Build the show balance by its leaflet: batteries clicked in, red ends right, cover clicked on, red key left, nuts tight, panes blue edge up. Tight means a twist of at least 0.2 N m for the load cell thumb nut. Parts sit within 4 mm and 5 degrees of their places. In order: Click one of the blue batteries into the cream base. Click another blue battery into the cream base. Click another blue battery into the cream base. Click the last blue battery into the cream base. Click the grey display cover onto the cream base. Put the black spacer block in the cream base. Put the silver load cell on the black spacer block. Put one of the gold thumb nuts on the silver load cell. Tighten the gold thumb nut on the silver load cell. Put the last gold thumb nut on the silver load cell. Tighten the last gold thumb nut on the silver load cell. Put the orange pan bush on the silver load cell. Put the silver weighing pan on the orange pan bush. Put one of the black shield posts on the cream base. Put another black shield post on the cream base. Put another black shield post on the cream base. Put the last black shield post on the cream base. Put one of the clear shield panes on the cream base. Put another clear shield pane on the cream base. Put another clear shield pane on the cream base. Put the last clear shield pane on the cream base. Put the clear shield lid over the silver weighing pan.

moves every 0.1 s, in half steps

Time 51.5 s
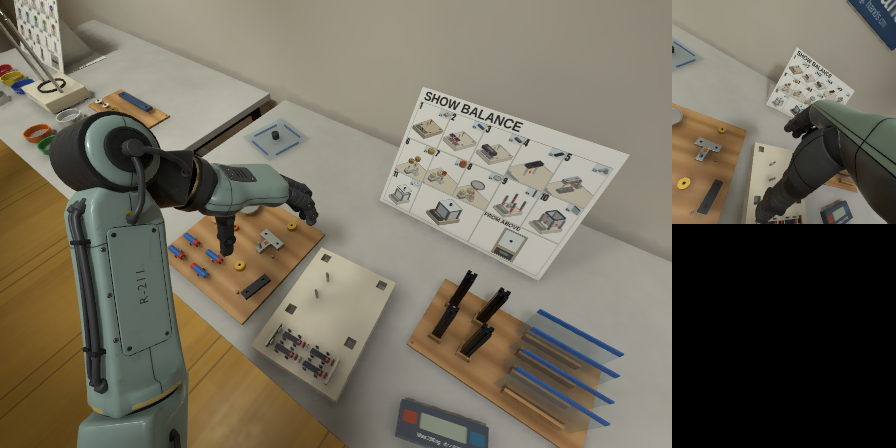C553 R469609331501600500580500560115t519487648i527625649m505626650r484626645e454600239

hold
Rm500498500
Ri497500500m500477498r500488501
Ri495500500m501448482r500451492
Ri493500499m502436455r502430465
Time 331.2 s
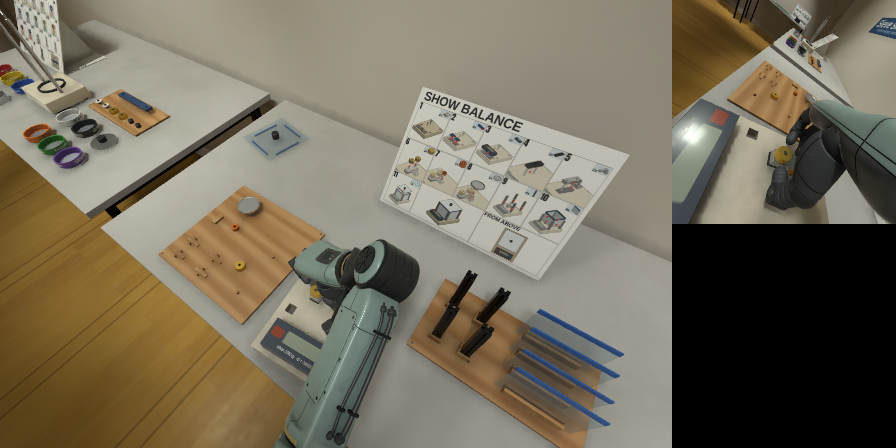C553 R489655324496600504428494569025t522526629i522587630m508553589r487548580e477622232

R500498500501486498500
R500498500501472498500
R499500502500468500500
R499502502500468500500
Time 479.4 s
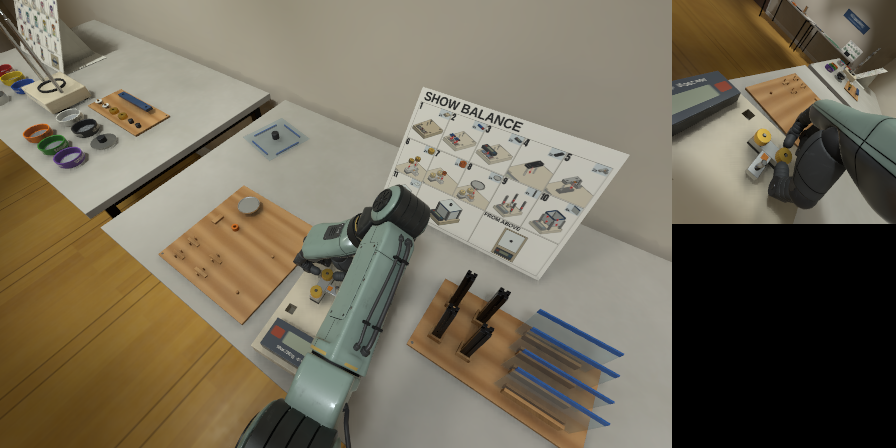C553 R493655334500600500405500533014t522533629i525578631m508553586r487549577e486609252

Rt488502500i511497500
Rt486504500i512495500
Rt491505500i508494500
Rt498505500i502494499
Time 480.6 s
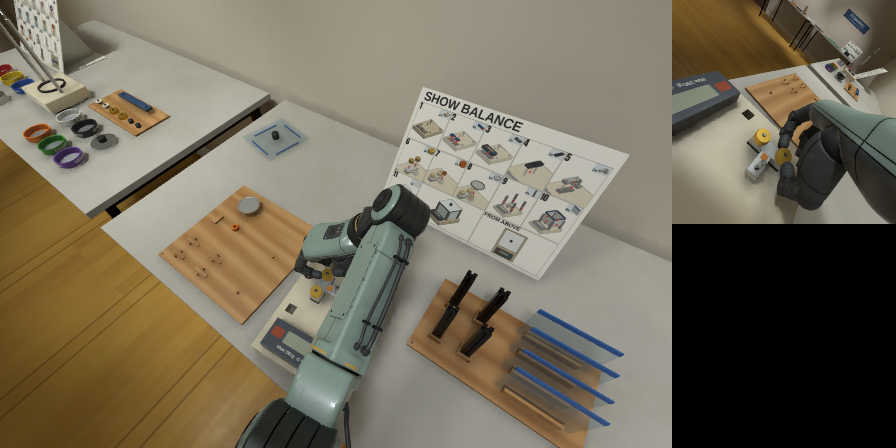C553 R493655334500600500405500533006t515537629i531572631m508553586r487549577e486609252

Rt508503498i494497498
Rt508503498i495496498
Ri497496498
Rt503499499i498501499
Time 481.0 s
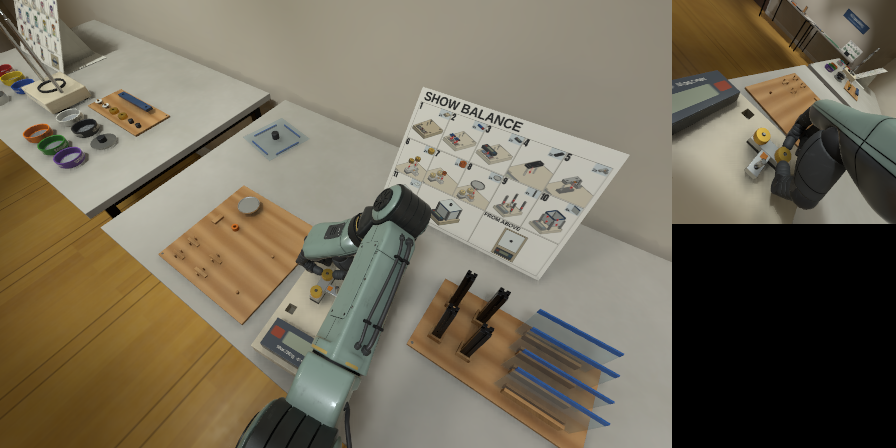C553 R494655334500600501405500533009t521536630i524574631m508553586r487549577e486609252

Rt502498499i499504500
Rt501498499i501505500
Rt497499499i505503500
R498500499t491501500i510499500
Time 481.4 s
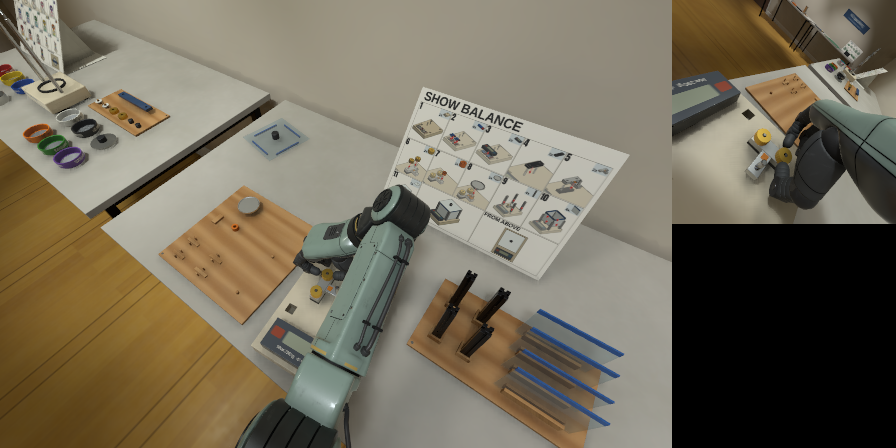C553 R493655334500600500405500533014t520533629i527578631m508553586r487549577e486609252

Rt487503500i512495500
Rt488504500i509495500
Rt495505500i504494500
Rt501506499i499494499
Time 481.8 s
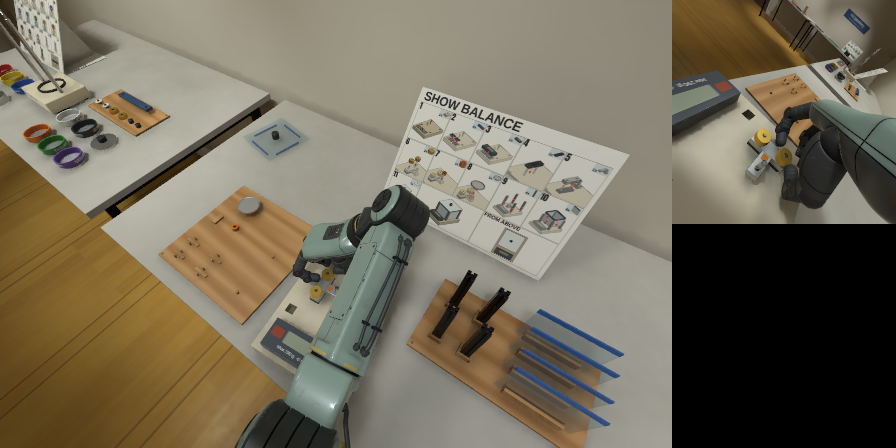C553 R493655334500600501405500533005t508538629i538572631m508553586r487549577e486609252

Rt505507499i496493498
Rt505505499
Rt505504499i497497499
Rt505503499i496497499
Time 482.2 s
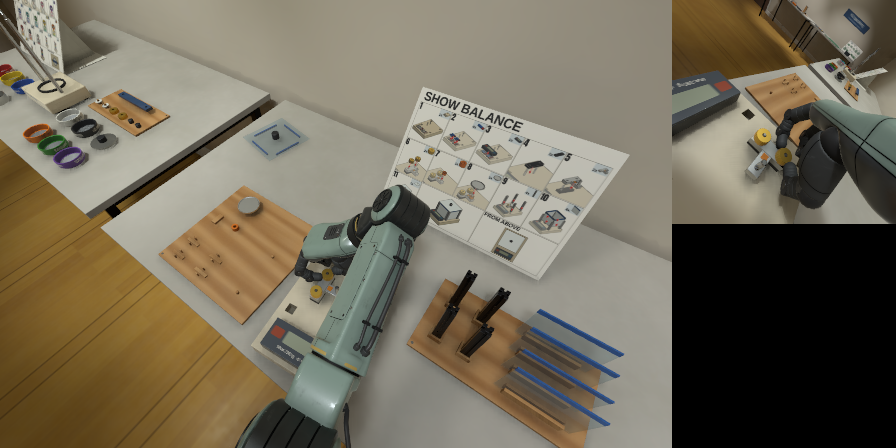C553 R493655334500600501405500533003t510540629i535570631m508553586r487549577e486609252

Rt506503498i495498498
Rt508502498i495498498
Rt509502498i495498498
Rt510503498i495498498
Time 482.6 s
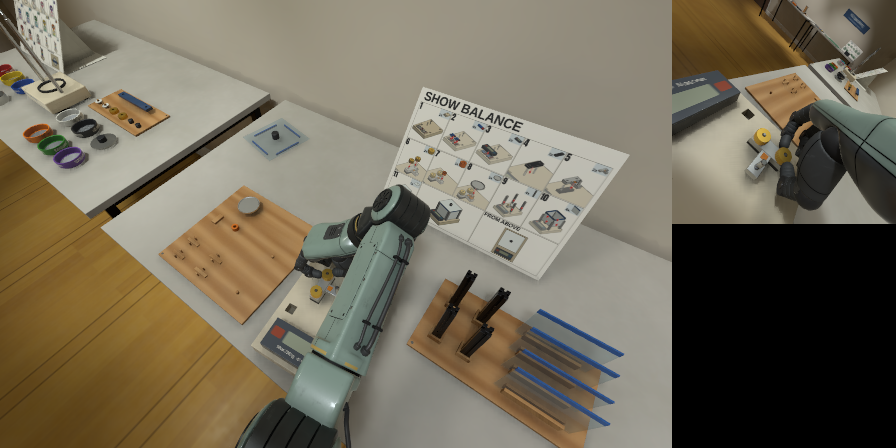C553 R493655334500600501405500533006t515537629i529573631m508553586r487549577e486609252

Rt509503498i495497498
Rt507504498i496496498
Rt504499500i497500500
Rt503498499i499503500
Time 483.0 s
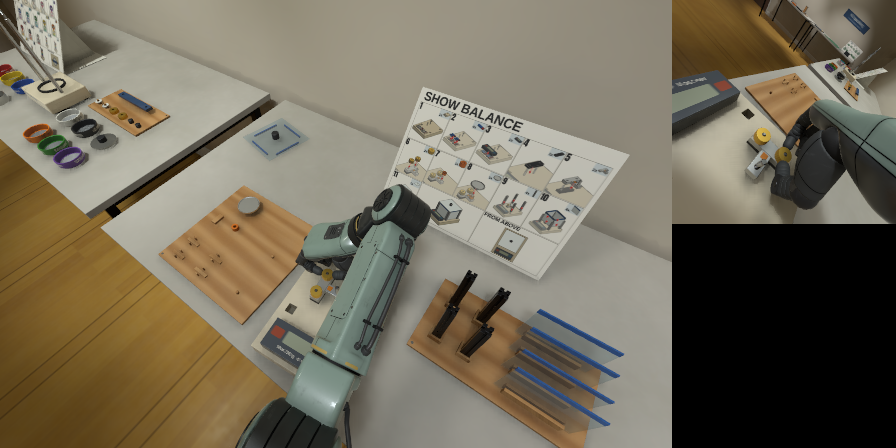C553 R493655334500600500405500533010t521535630i524575631m508553586r487549577e486609252

Rt502497499i500505500
Rt499498499i503503500
Rt493500500i508501500
Rt488502500i512497500
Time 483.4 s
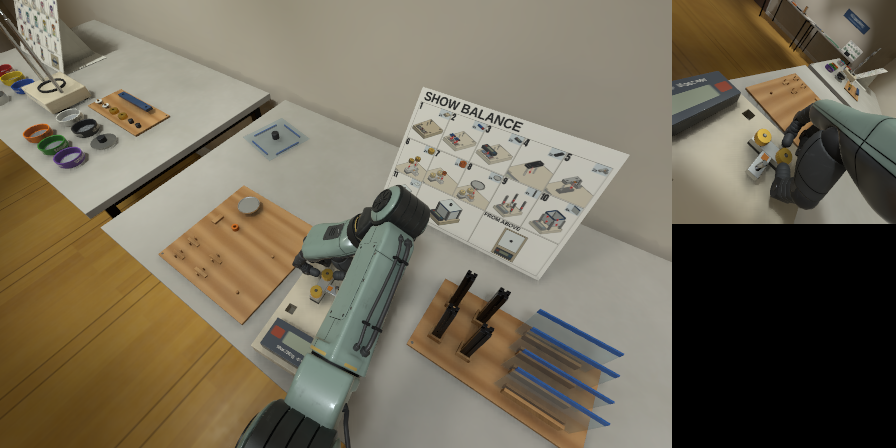C553 R493655334500600501405500533013t518533629i530578631m508553586r487549577e486609252

Rt486504500i511495500
Rt492505499i506494499
Rt499506500i501494499
Rt504507499i497493498
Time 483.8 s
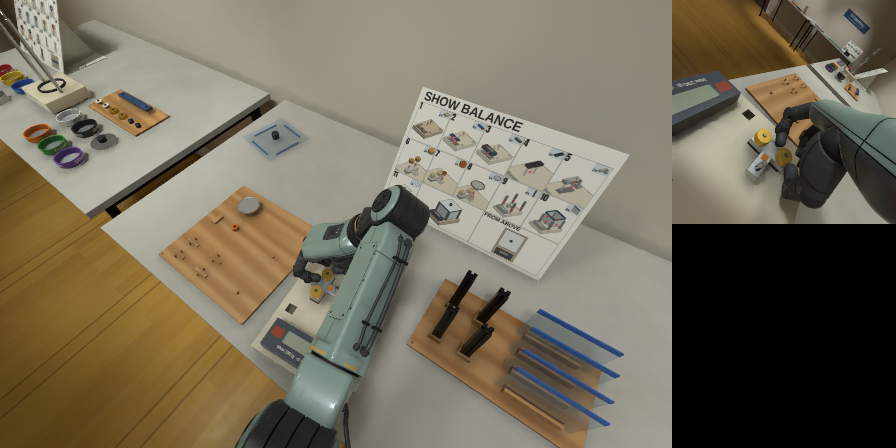C553 R493655334500600501405500533004t508539629i537571630m508553586r487549577e486609252

Rt505507499i496493498
Rt505504499i496496499
Rt505503499
Rt506502499i495498499
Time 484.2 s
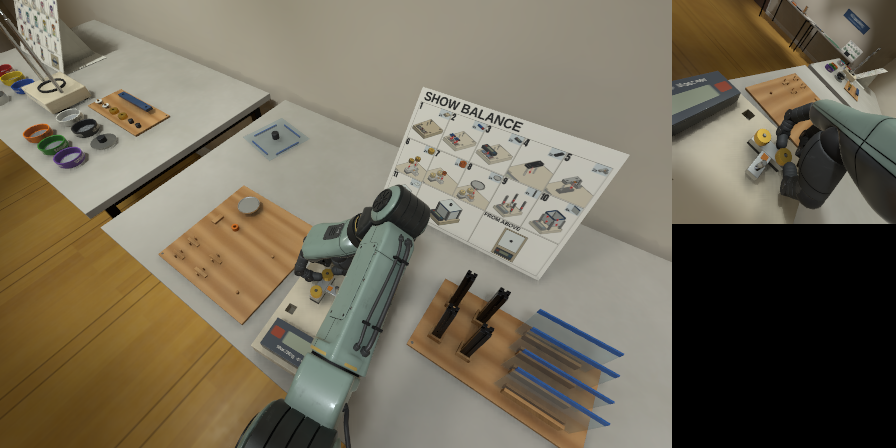C553 R493655334500600501405500533003t511539629i535570631m508553586r487549577e486609252

Rt507502498i495498498
Rt508502498i494498498
Rt509503498i495498498
Rt509503498i495497498
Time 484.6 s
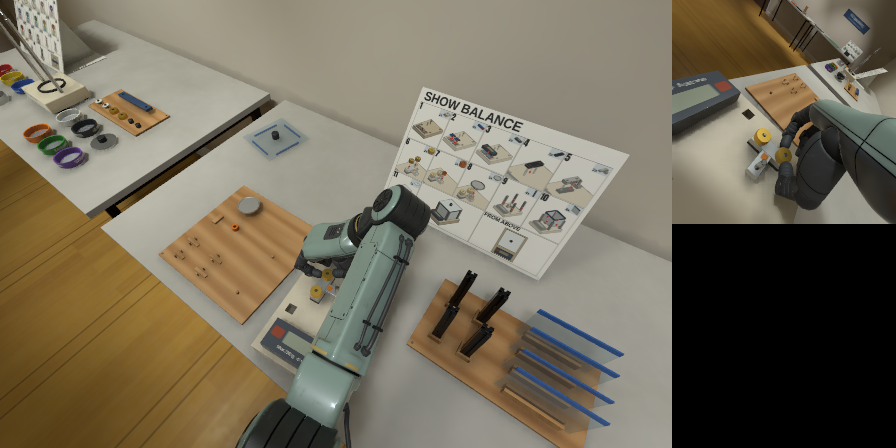C553 R493655334500600501405500533007t517537629i528573631m508553586r487549577e486609252

Ri496496498
Rt506504498i497496498
Rt503499499i498502499
Rt502497499i499505500
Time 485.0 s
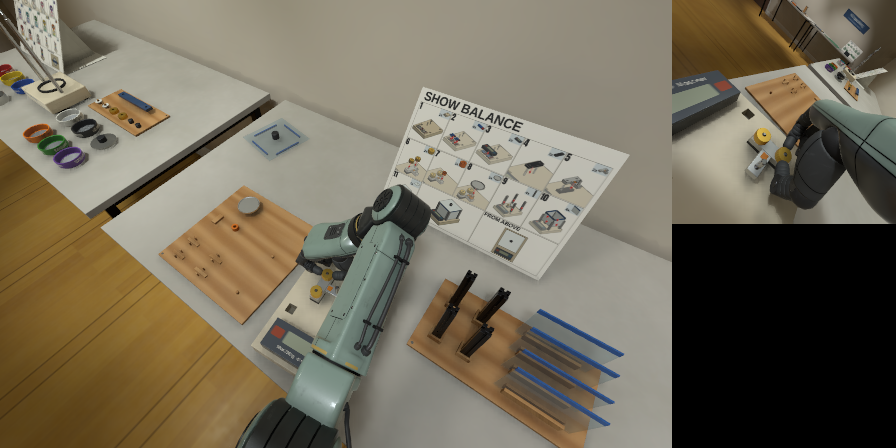C553 R493655334500600500405500533010t522535629i524575630m508553586r487549577e486609252

Rt500498499i501505500
Rt495499499i506502500
Rt489501500i510498500
Rt486503500i512495500
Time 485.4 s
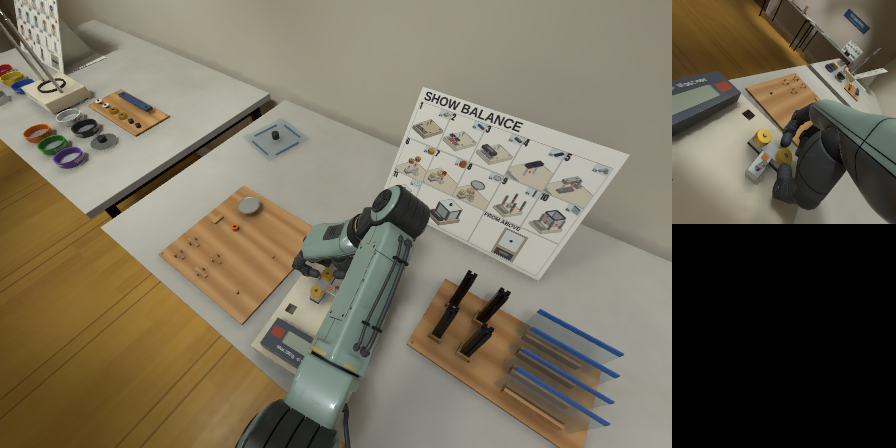C553 R493655334500600501405500533012t515534629i532577631m508553586r487549577e486609252

Rt490505500i509494500
Rt496505500i503494500
Rt502507500i498494499
Rt505507499i496493498
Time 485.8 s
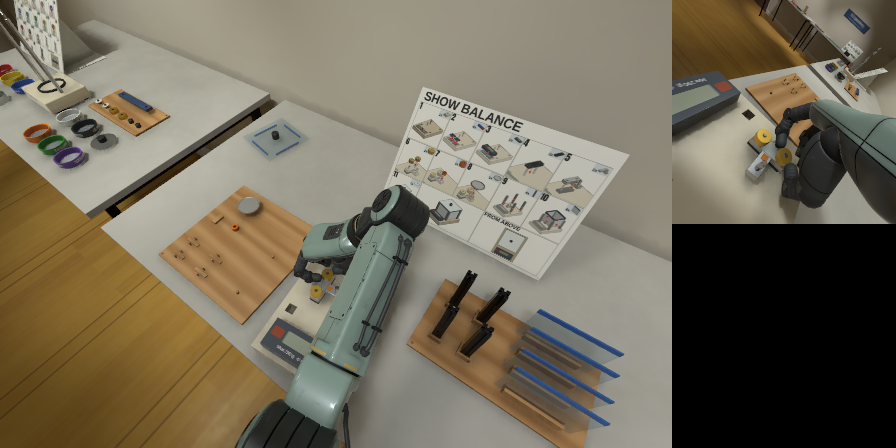C553 R493655334500600501405500533004t508539629i537570630m508553586r487549577e486609252

Rt505505499i496495498
Rt505503499i497497499
Rt505503499i496498499
Rt507502498i496498498
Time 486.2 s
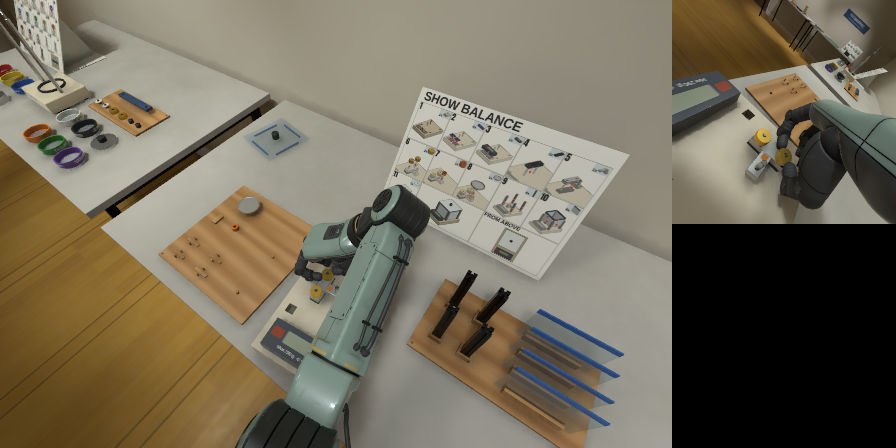C553 R493655334500600501405500533003t510539629i534570631m508553586r487549577e486609252

Rt508502498i495498498
Rt509502498i494498498
Rt509503498i494498498
Rt508503498i495497498
